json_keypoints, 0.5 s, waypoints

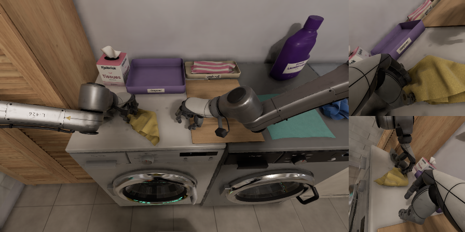R 518 -40 63, 13 20 -97, 52 82 24, 16, tips 15 28 134, 17 73 136, 7 47 80, -11 43 71. L 598 182 17, 4 -1 -100, -95 30 -4, 28, tips 15 -26 134, 25 -71 135, 6 -71 135, -11 -71 131. Base. Head 0 49. Camera 133 0 549, 66 0 -75, 0 -100 0
{"right": {"points": [501.7, -64.1, 179.9, 508.3, -54.6, 59.1, 527.0, -25.2, 67.8], "thumb": [14.9, 28.2, 134.2], "index": [16.8, 73.4, 135.6], "middle": [6.6, 47.1, 80.0], "ring": [-10.9, 43.4, 71.2]}, "left": {"points": [594.0, 182.7, 137.0, 575.3, 188.6, 16.2, 621.1, 174.4, 17.9], "thumb": [14.6, -26.3, 134.2], "index": [24.7, -70.7, 135.2], "middle": [6.3, -70.5, 135.0], "ring": [-11.3, -71.4, 131.1]}, "base": [0.0, 0.0, 0.000], "head": [0.000, 0.851]}

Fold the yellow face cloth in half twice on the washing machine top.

{"right": {"points": [501.8, -64.1, 179.9, 508.4, -54.6, 59.1, 527.1, -25.2, 67.8], "thumb": [14.3, 27.8, 134.4], "index": [16.6, 73.6, 135.6], "middle": [6.4, 46.6, 80.5], "ring": [-10.9, 42.7, 71.6]}, "left": {"points": [599.4, 180.9, 134.1, 571.8, 189.5, 13.0, 635.8, 169.7, 15.5], "thumb": [13.0, -14.8, 134.2], "index": [24.7, -78.6, 135.2], "middle": [6.3, -78.5, 135.0], "ring": [-11.3, -79.6, 131.1]}, "base": [0.5, 0.1, -0.001]}
